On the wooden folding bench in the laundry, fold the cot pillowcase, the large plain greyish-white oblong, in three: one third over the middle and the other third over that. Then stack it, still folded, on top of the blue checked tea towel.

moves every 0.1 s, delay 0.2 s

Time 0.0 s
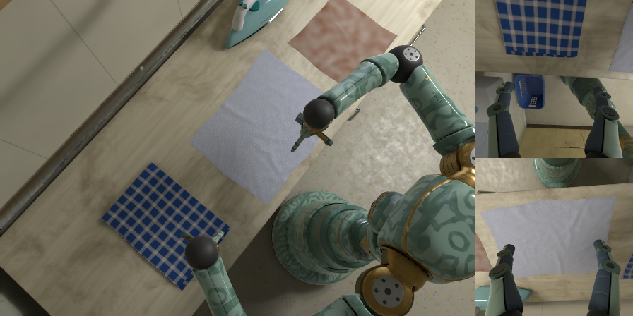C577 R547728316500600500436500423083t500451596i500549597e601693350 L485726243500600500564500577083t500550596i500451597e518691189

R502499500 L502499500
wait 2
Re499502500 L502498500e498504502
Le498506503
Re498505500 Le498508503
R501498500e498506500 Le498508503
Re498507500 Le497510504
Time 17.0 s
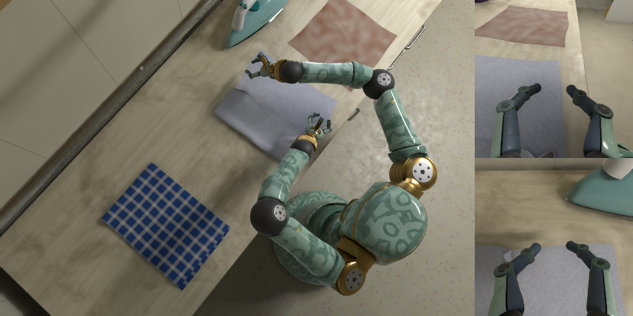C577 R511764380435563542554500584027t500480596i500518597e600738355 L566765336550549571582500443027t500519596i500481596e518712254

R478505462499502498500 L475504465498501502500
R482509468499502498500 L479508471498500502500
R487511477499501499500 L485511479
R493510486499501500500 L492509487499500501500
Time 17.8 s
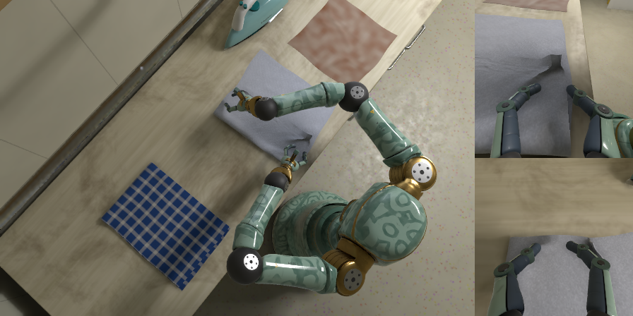C577 R497769358439567543558500581027t500480596i500518597e586739348 L550769317548555569582501442027t500519596i500481596e508720233

hold
hold
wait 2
R502499501 L502499501
hold
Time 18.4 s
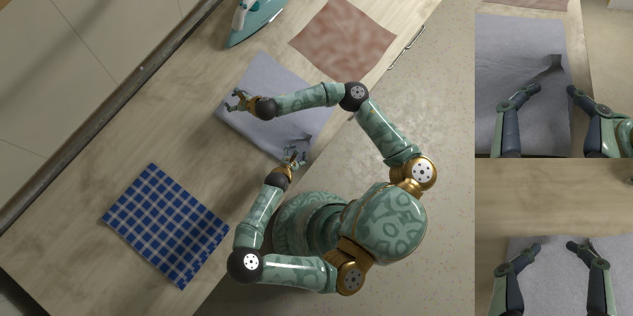C577 R497769359439567543558500581027t500480596i500518597e586739348 L551769316548555569582501442027t500519596i500481596e508720233

hold
hold
R505506505 L506498504
R508511510 L510498509501500499500
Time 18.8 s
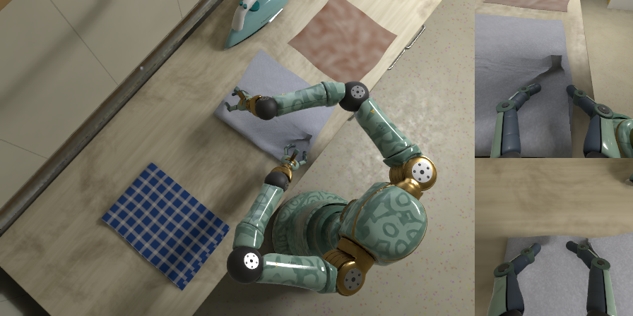C577 R497769359439567543558500581027t500480596i500518597e587739348 L551769317548555569582501442027t500519596i500481596e508720234

R511510515e507502505 L513498514
R513506517e509500506 L515497516501500499500
R515502519e511501507 L516497517
R516500519e512502507 L517498518501500499500
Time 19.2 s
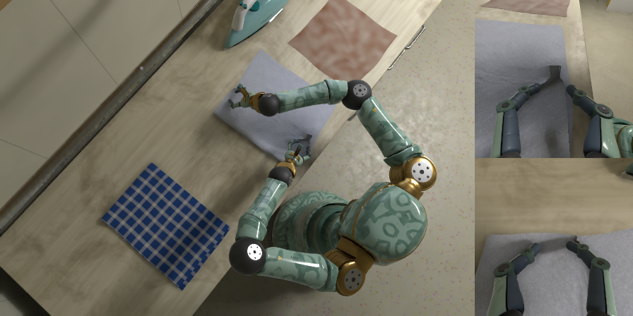C577 R501773365439567543558500581027t500480596i500518597e591740351 L555768322549553569582500442027t500519596i500481596e511717241

R516499520e513503507 L517498519502500499500
R516499520 L518498519
R516499521 L518498520502500499500
R517497521500499500500 L518499520
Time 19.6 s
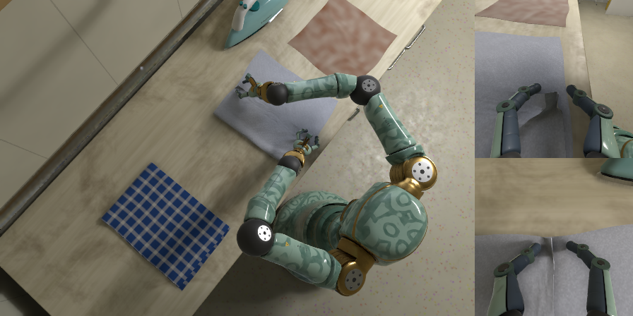C577 R508774374439567543558500581027t500480596i500518597e597741354 L562768331549552570582500442027t500519596i500481596e516714252

R517494523501498501500 L518500521502499499500
R517490525502497503500 L519500522502499499500
R518489528503496504500 L522500524502500498500
R518491530503496504500e516498504 L523501526503500498500
